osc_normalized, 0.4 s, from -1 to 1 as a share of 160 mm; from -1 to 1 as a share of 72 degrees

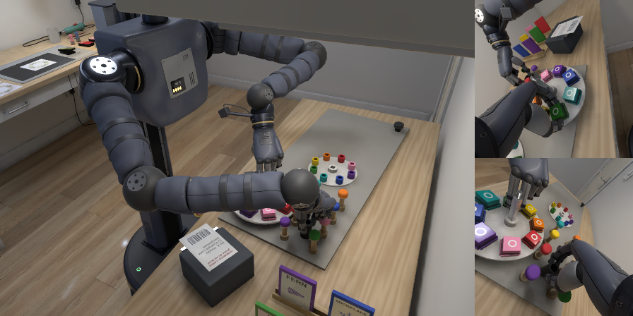R 603 -134 848, 0 0 -100, -6 100 0, 19, tips 15 30 124, 24 65 125, 6 64 125, -10 41 58, -22 40 53. L 419 -40 852, 0 1 -100, -67 74 1, 31, tips 14 -23 125, 24 -69 126, 6 -69 125, -10 -43 56, -22 -41 51. Base. Camera 838 -717 1479, -49 66 -58, 82 57 -4

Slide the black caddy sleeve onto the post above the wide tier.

[0.000, 0.000, 0.000, 0.000, 0.000, 0.000, 0.91, 0.000, 0.000, 0.000, 0.000, 0.000, 0.000, 0.000, 0.000, 0.000, 0.000, 0.004, -0.009, -0.003, 0.008, -0.014, 0.000, 0.000, 0.000, 0.000, 0.000, 0.000, 0.19, 0.000, 0.007, 0.000, 0.000, -0.021, 0.000, 0.000, -0.011, 0.000, 0.002, 0.013, 0.046, -0.002, 0.005, 0.025, 0.000, 0.000, 0.000]
